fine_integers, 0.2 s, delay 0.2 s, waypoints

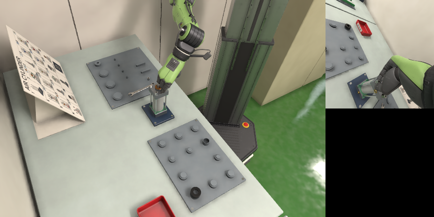R 381 -374 159, -16 -19 -97, 88 -48 -5, 3, tips 15 34 123, 16 60 124, 7 44 65, -10 42 58. Base. Camera 1085 -334 881, -64 -5 -77, -11 99 3
38130,-37431,15935,26112,15634,-3612,252,1498,3425,12336,1590,5990,12444,677,4364,6535,-1021,4202,5830,0,0,0

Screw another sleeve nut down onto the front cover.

38101,-37382,15904,23291,17966,-4286,715,1498,3072,12422,1539,6348,12508,612,4312,7409,-1023,4089,6461,-5,0,1
